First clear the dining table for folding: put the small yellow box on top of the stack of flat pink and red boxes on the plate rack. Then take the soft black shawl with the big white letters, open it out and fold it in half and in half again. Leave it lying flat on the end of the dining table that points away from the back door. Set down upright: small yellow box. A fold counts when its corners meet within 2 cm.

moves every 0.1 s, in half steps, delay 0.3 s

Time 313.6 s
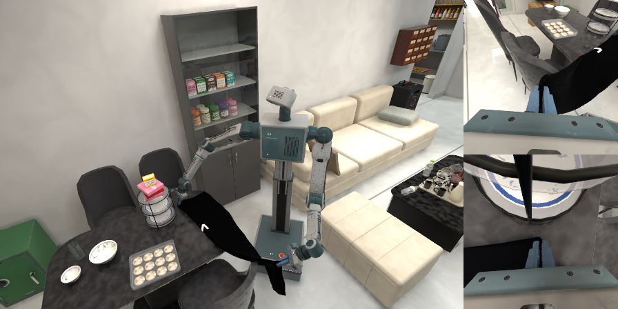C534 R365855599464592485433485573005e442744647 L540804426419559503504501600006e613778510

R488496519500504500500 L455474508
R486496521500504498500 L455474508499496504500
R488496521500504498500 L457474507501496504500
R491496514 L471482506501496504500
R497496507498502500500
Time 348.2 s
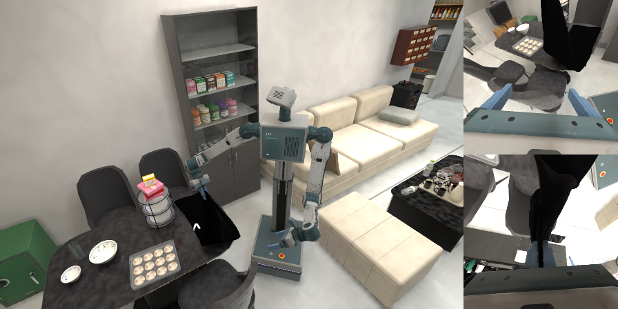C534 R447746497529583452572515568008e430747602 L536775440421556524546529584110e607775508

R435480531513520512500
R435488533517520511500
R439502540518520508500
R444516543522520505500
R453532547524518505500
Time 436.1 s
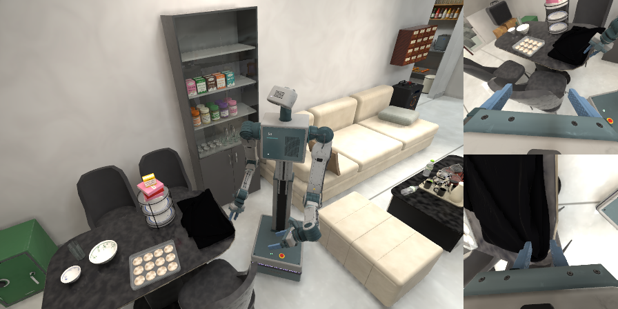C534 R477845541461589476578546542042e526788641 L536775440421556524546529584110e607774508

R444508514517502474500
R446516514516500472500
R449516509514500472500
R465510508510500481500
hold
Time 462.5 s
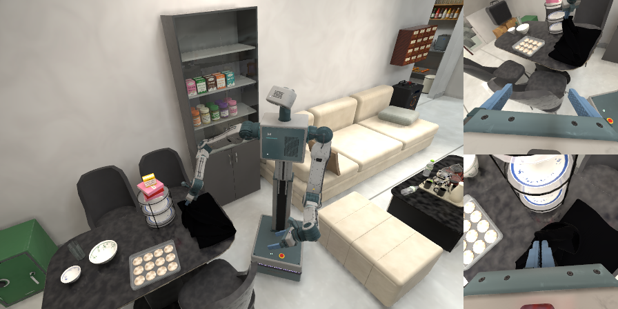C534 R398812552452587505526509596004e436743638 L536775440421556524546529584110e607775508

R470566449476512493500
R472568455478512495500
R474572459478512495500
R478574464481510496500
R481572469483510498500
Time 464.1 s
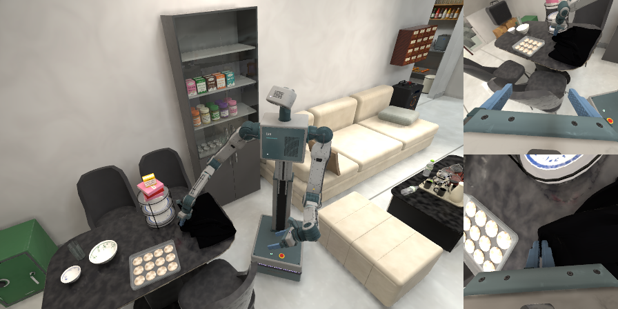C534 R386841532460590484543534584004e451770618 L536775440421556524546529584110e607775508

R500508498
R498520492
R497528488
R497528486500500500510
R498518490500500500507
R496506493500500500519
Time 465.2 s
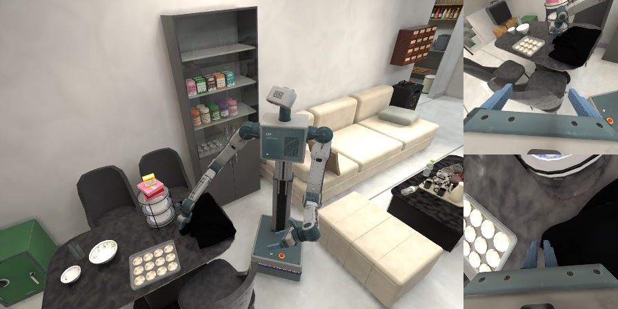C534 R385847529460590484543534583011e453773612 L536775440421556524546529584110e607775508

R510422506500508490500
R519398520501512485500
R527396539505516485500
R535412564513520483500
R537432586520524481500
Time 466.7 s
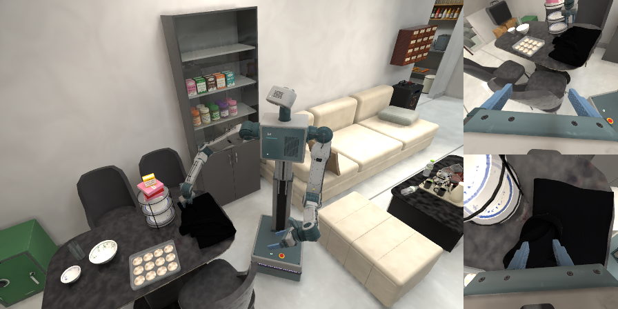C534 R396826568483595526578497562047e437746635 L536775440421556524546529584110e607775508

hold
hold
hold
hold
R505496503
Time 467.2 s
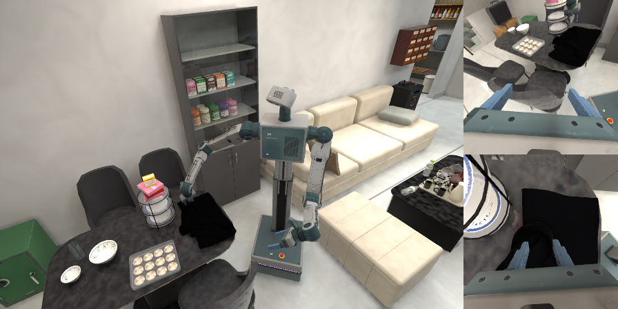C534 R397826573487594532581492558047e436745636 L536775440421556524546529584110e607775508

hold
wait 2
R514490468491504498500
R527484437483508496500
R538478410476510495500
R541474405474512493500
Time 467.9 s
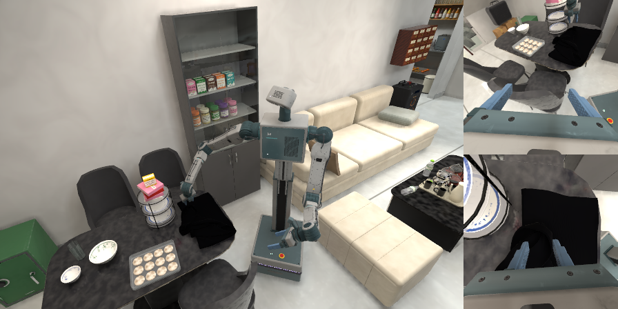C534 R397826573487594532581492558047e436745636 L536775440421556524546529584110e607775508

R539470406474512493500
R539466407474512491500
R540464411476510491500
R537462416476510493500
R526470443485506495500
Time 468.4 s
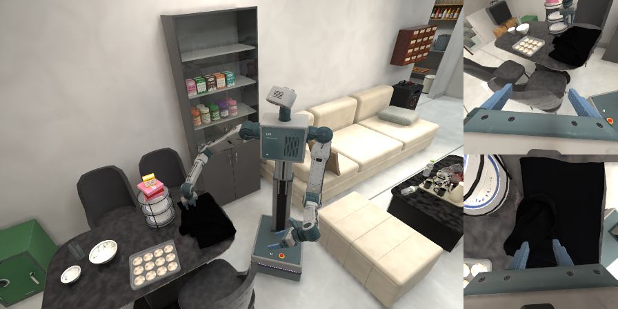C534 R405822554493599516586498552047e437750631 L536775440421556524546529584110e607775508

R514484472491504498500
hold
hold
hold
R494500518500486502489
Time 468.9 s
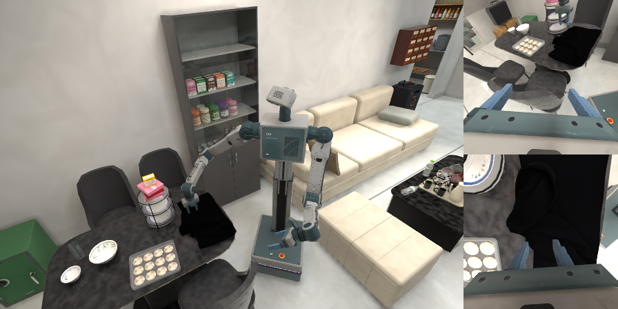C534 R411816541498600503588500547047e438753625 L536775440421556524546529584110e607775508

R486504532501470504500
R480506541501460506500
R481506543501458506500
R481506543504458507500
R480506541504456507500
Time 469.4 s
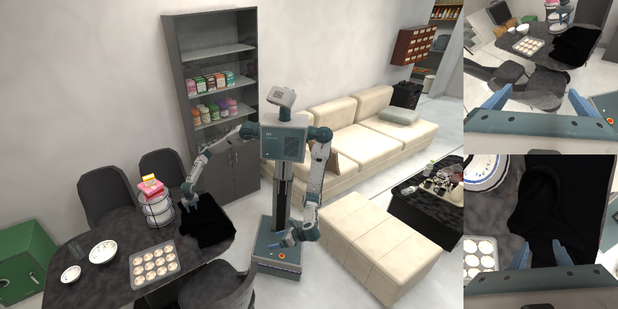C534 R409817544496600503583501556047e437751628 L536775440421556524546529584110e607775508

R482506539503456505500
R484506538503458505500
R486508538503458505500
R485510536503458505500
R485510536503458503500
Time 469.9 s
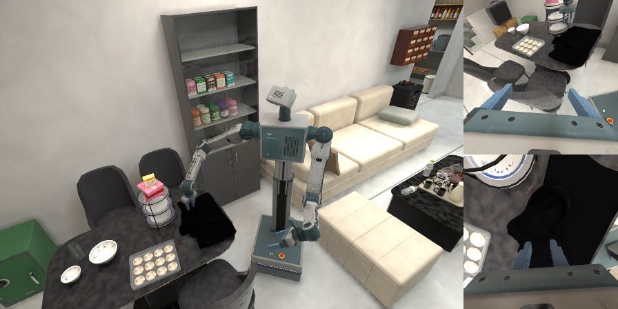C534 R404819552491600503560503580036e434742634 L536775440421556524546529584110e607775508

R485510534503458503500
R485512534503458503500
R485514534503458505500
R483518536503458505500
R483518536503458505500
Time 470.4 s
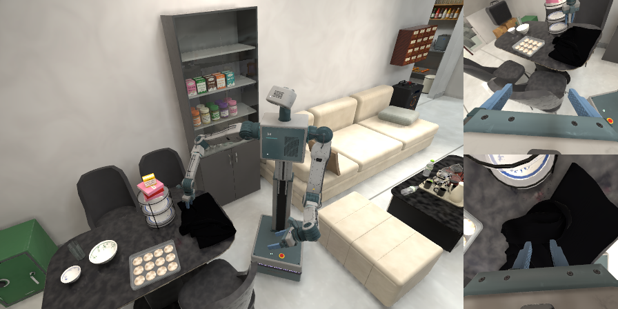C534 R400822560486599502532503595036e431732639 L536775440421556524546529584110e607775508

R483520536501456504500
R484520538501456506500
R482522539501458506500
R480520541502458508500
R480520541502458508500
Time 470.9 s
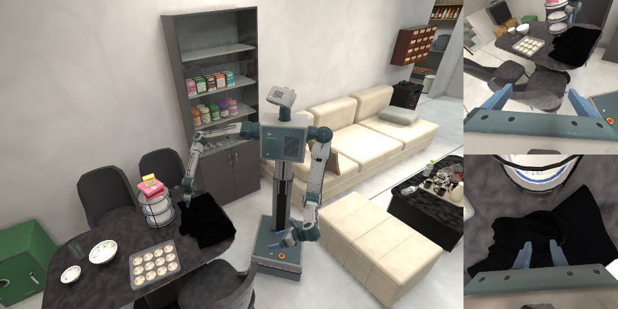C534 R396827567483599498500502600036e429726641 L536775440421556524546529584110e607775508

R480520541502458508500
R479518544502458508500
R480516541502460508500
R486510530501472506500
hold
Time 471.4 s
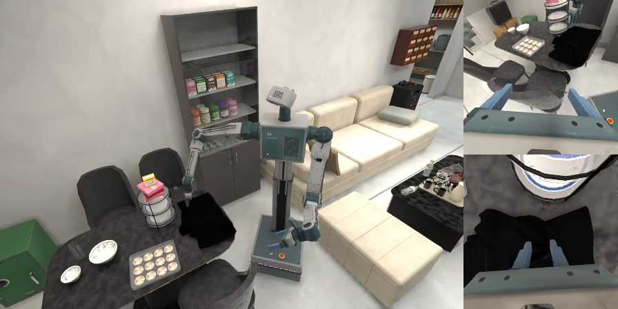C534 R392832575479598494471500596036e428720643 L536775440421556524546529584110e607775508

hold
hold
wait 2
R500508502
R498520500
R496532499
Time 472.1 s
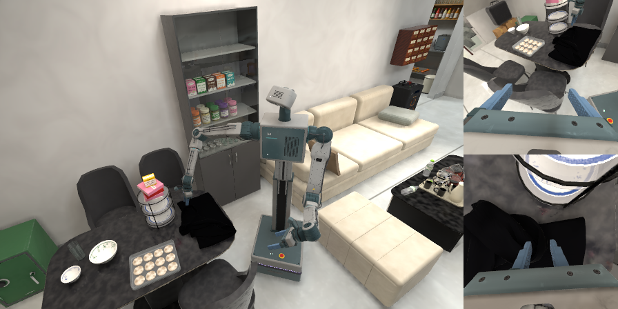C534 R389835580477597491454498589036e428718644 L536775440421556524546529584110e607775508

R493534497
R493534497
R495534495
R495534495
R497532497
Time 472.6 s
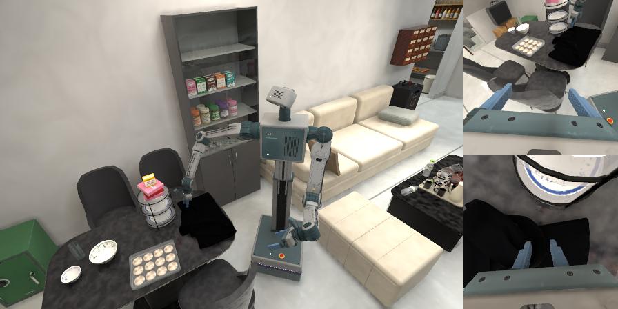C534 R388840580477597491454498589036e433729647 L536775440421556524546529584110e607775508

R498522498
hold
hold
R502496502500500502465
hold
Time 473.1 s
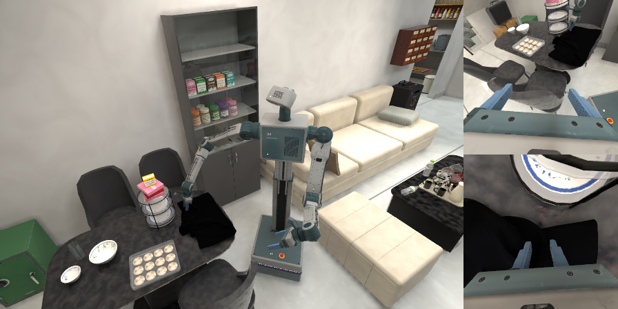C534 R386848578477597491454498589036e439742646 L536775440421556524546529584110e607775507

hold
R502498502500500500500
hold
hold
hold
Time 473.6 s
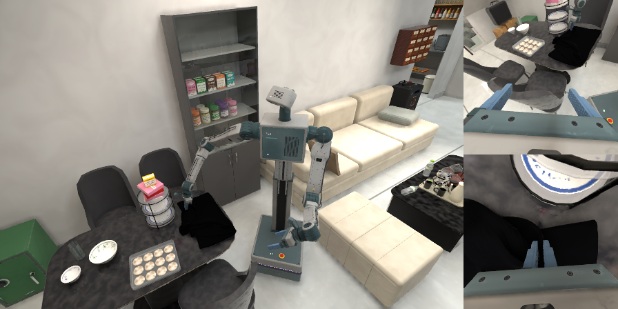C534 R386848578477597491454497589003e439742646 L536775440421556524546529584110e607775508

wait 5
R500494500
hold
hold
hold
R505466493505502497500
R509436484513502493500
R513412475517502492500
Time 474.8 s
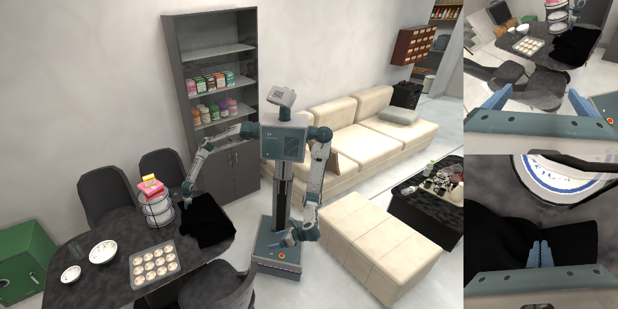C534 R386848578477597491454497589003e439742646 L536775440421556524546529584110e607775508

R520410469517502492500
R522412462515502493500
R525414458513502495500
R526418451509500496500
R528422449505500497500
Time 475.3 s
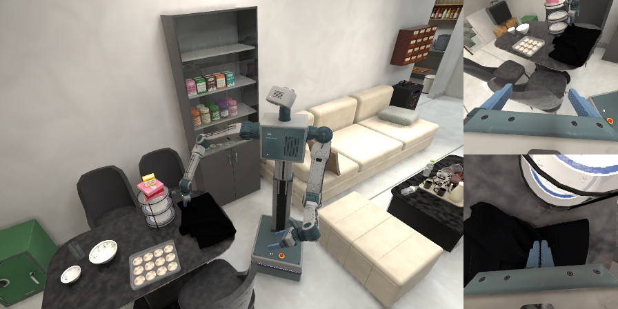C534 R388834574481598500455491589003e433733643 L536775440421556524546529584110e607774508

R529424445
R528424443502500498500
R530426442500498498500
R530426440
R530426442496498501500
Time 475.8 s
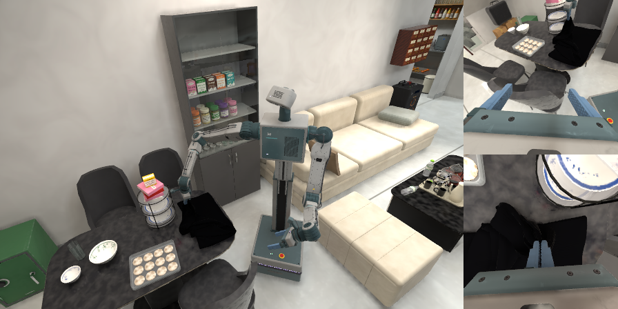C534 R394817562484599505455488588003e427724638 L536775440421556524546529584110e607775508

R530424442494498501500
R528424443494498501500
R528424443492498500500
R530426440492498500500
R530424442490498502500
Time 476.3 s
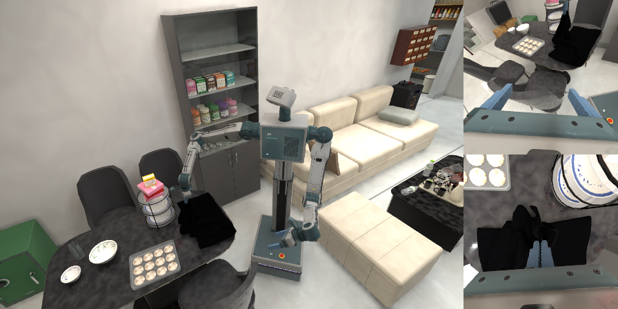C534 R400802549484599503453490588003e425722634 L536775440421556524546529584110e607775508

R530426442488498503500
R528424443486498503500
R530424440486498503500
R530424440484498503500
R529424438484498503500
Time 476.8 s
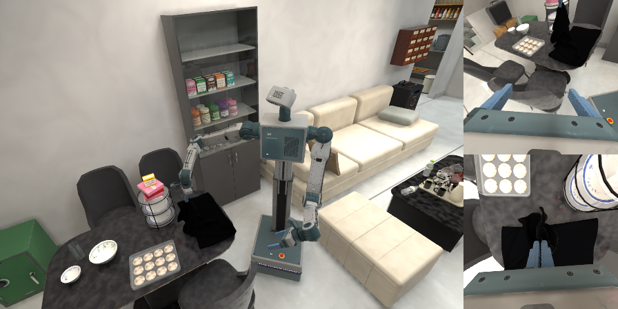C534 R405786535484599496452496588003e425726629 L536775440421556524546529584110e607775508

R528424441482498504500
R527424439482498502500
R527422439480496502500
R527424437480498502500
R529424436479498505500
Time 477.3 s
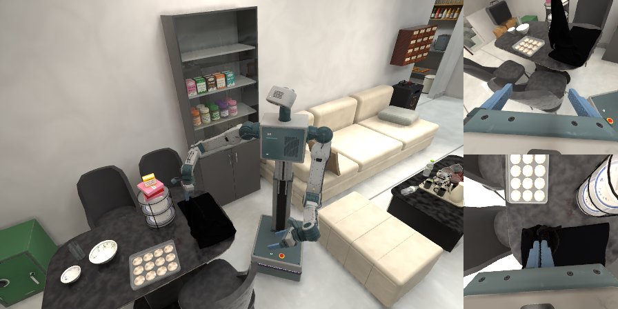C534 R411772523482597485451504587003e426734620 L536775440421556524546529584110e607775508

R529424436479498505500
R529424434480498502500
R527426435480498502500
R529426434480498500500
R529426434480498502500
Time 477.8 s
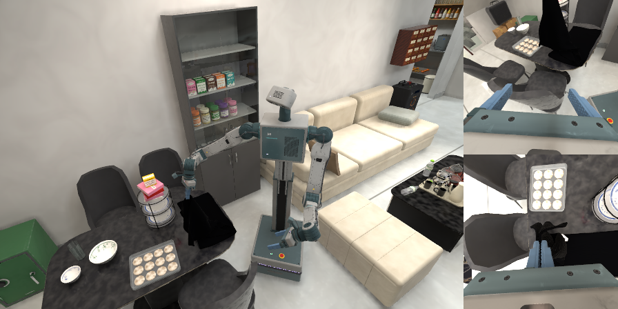C534 R417754508480593469449517584003e428742607 L536775440421556524546529584110e607775508

R531426436480498500500
R533426437482496502500
R534428441484496501500
R526448459488498501500
R514472481
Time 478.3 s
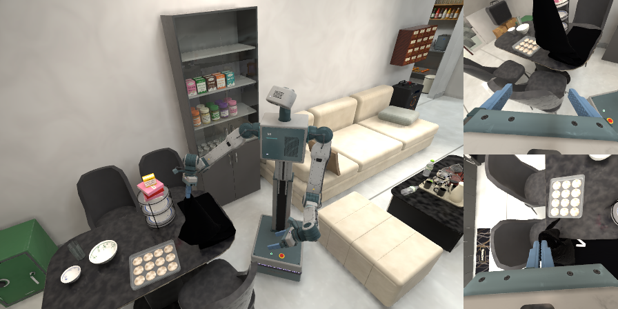C534 R423739493480588456448528580003e433749587 L536775440421556524546529584110e607775508

hold
hold
hold
hold
hold
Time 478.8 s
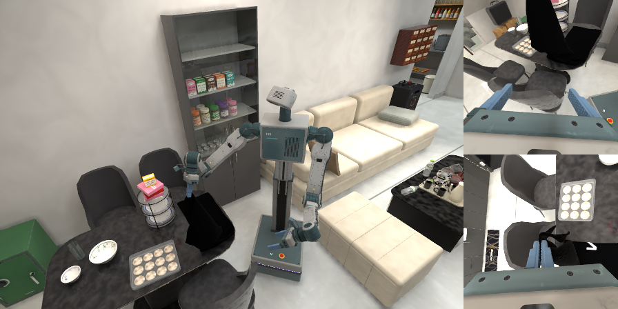C534 R426731486481585451447533578003e437751574 L536775440421556524546529584110e607775508

R506496499
R506496501
hold
R505496503
hold
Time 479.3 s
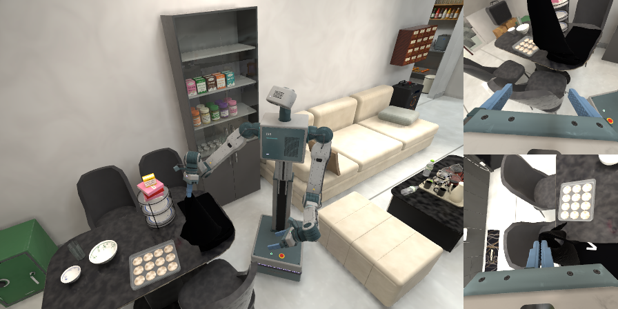C534 R426731486481585451447533578003e437751574 L536775440421556524546529584110e607775508

hold
hold
hold
hold
hold
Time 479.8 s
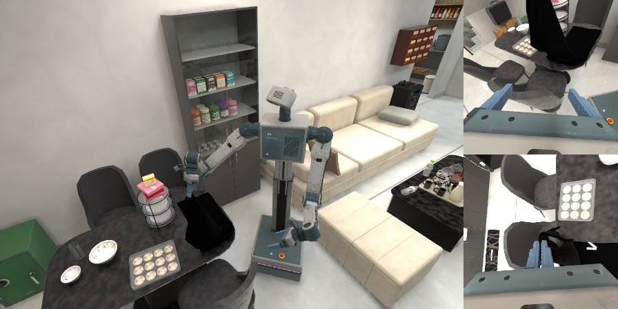C534 R426731486481585451447533578003e437751574 L536775440421556524546529584110e607775508

hold
hold
hold
hold
hold
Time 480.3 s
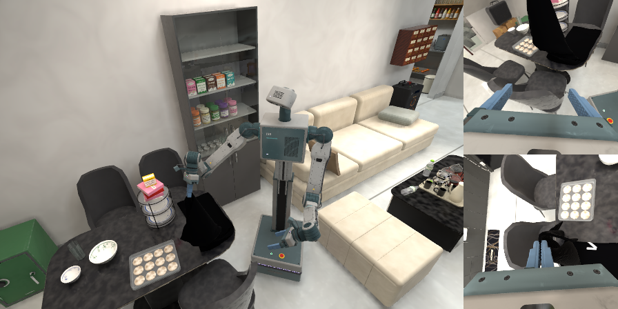C534 R426731486481585451447533578003e437751574 L536775440421556524546529584110e607775508

hold
hold
hold
hold
hold
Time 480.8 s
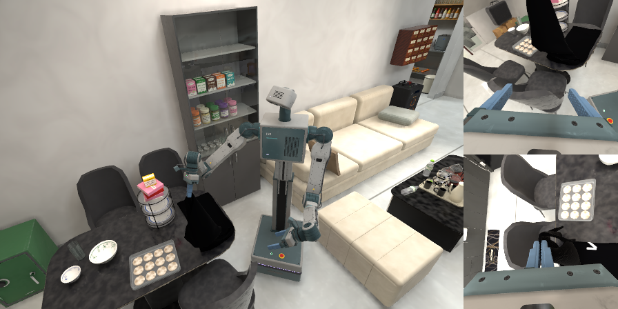C534 R426731486481585451447533578003e437751574 L536775440421556524546529584110e607775508

hold
hold
hold
R503484485494498499500
R501472469489498498500
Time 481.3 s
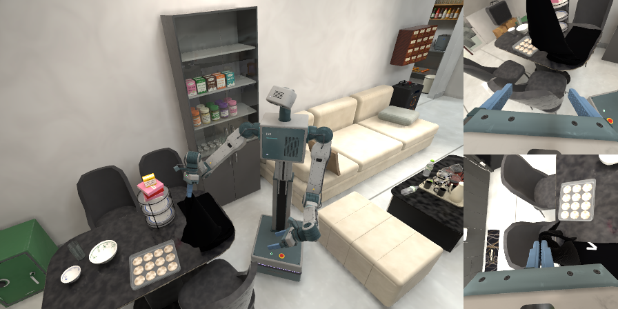C534 R426731486481585451447533578003e437751574 L536775440421556524546529584110e607775508

R500462455487498497500
R501462451487498497500
R501460451487498497500
R502460454487498497500
R505458456487498497500
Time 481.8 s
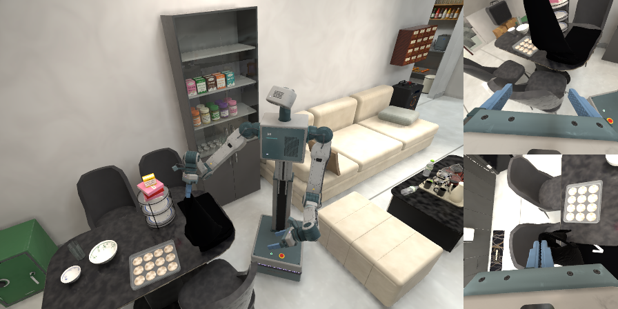C534 R426727481482582446447538576003e438751570 L536775440421556524546529584110e607775508

R505460458489498498500
R506470472491498498500
R505482487
hold
hold
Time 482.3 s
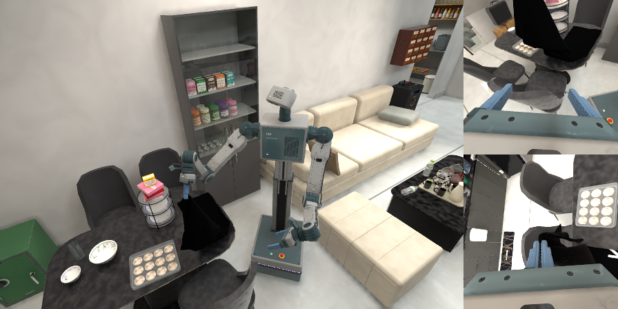C534 R426720470485578439447545571003e442748559 L536775440421556524546529584110e607775508

hold
hold
hold
hold
hold
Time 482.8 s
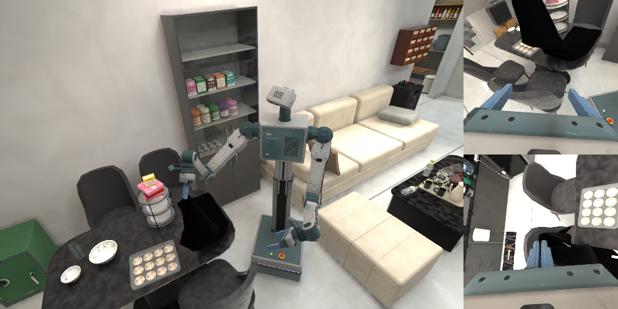C534 R426719469486577438447546571003e442748557 L536775440421556524546529584110e607775508

hold
hold
hold
hold
hold
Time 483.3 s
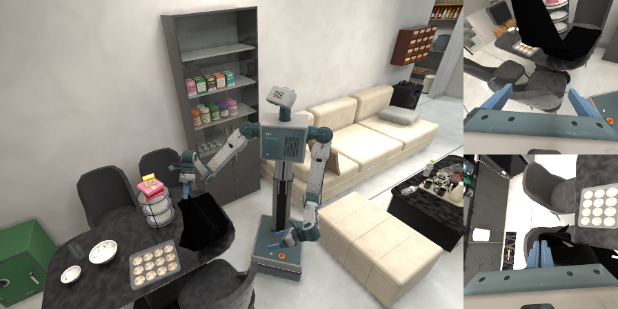C534 R426719469486578438447546571003e442748557 L536775440421556524546529584110e607775508

hold
hold
hold
hold
hold
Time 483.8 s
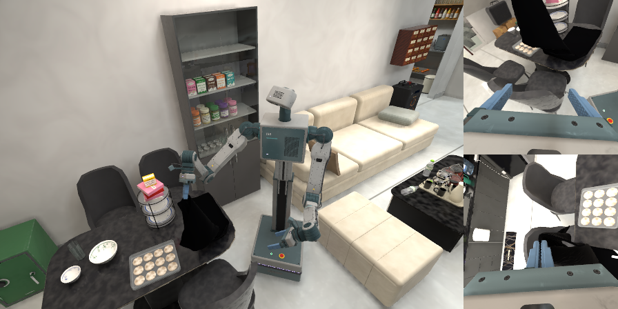C534 R426719469486578438447546571003e442748557 L536775440421556524546529584110e607775508

hold
hold
hold
hold
hold
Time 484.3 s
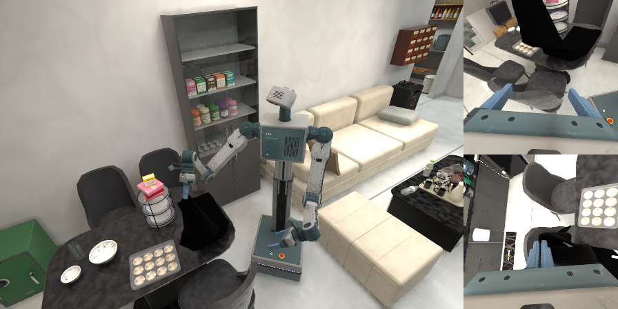C534 R426719469486578438447546571003e442748557 L536775440421556524546529584110e607775508

R515510495500500500500
R530522489502500500500
R542534485504500499500
R544534486504500499500
R545536492504498499500
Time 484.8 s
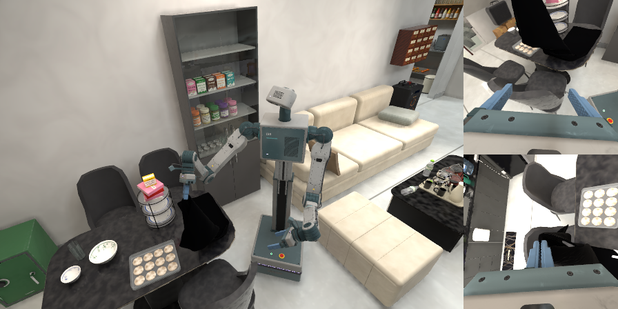C534 R426719469486578438447546571003e443748557 L536775440421556524546529584110e607775508

R547536498503498497500
R544534505
R543534511503498497500
R545534517
R544534523503498497500
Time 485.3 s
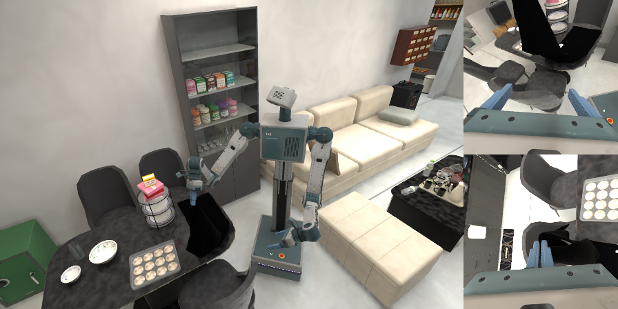C534 R436729466487580441447544572003e450755554 L536775440421556524546529584110e607775508

R543532527502498498500
R541528528502498498500
R529518520
hold
hold
